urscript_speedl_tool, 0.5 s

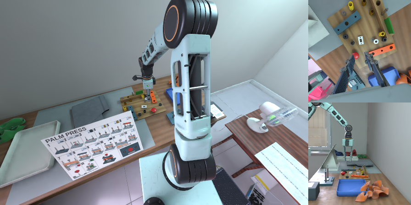R -42 577 523, 0 100 0, -13 0 99, 40. Base. Camera 736, 0 78 63, 100 0 0

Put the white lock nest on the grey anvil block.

speedl(in_tool([0.073, 0.034, 0.121, 0.01, 0.00, 0.13]), a=5)
rq_move(182)
set_base([0.000, 0.000, 0.000])
